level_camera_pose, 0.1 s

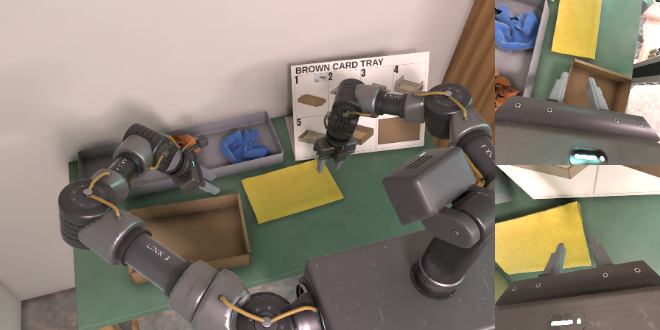R 220 1148 874, -8 100 -1, 94 8 32, 47. L -116 1045 743, 55 82 15, 26 0 -96, 36. Base. Camera 1203, -2 79 61, 100 2 0
R555787469492600499594508532047 L471761436555582515526500404036 B500500500

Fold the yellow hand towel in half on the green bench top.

R554791468490600497594510532047
